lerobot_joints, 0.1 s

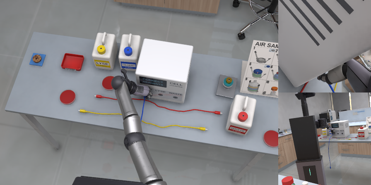R joints 85 -3 35 3 104 97 -64, 626 -237 926, 5 -13 -99, -34 -94 10, 10, tips 8 26 105, 16 49 106, 3 48 106, -11 43 101. Torso joints 781. Base. Camera -104 -121 2538, 42 -5 -91, -23 -97 -6
{"j1.pos": 84.5, "j2.pos": -3.2, "j3.pos": 34.8, "j4.pos": 2.5, "j5.pos": 103.7, "j6.pos": 96.7, "j7.pos": -63.7, "grip.pos": 12, "thumb_x.pos": 8.0, "thumb_y.pos": 26.2, "thumb_z.pos": 105.0, "index_x.pos": 15.9, "index_y.pos": 48.7, "index_z.pos": 106.3, "middle_x.pos": 2.6, "middle_y.pos": 48.0, "middle_z.pos": 106.4, "ring_x.pos": -10.9, "ring_y.pos": 43.2, "ring_z.pos": 101.4, "t1.pos": 780.8, "forward.pos": 0.0, "left.pos": 0.0, "turn_left.pos": 0.0}

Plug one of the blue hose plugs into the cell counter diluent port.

{"j1.pos": 85.8, "j2.pos": -2.3, "j3.pos": 34.9, "j4.pos": 5.6, "j5.pos": 103.8, "j6.pos": 96.1, "j7.pos": -62.3, "grip.pos": 0, "thumb_x.pos": 12.9, "thumb_y.pos": 53.2, "thumb_z.pos": 95.0, "index_x.pos": 16.4, "index_y.pos": 31.2, "index_z.pos": 99.3, "middle_x.pos": 3.7, "middle_y.pos": 37.6, "middle_z.pos": 101.3, "ring_x.pos": -10.9, "ring_y.pos": 42.9, "ring_z.pos": 101.4, "t1.pos": 780.8, "forward.pos": 0.0, "left.pos": 0.0, "turn_left.pos": 0.0}
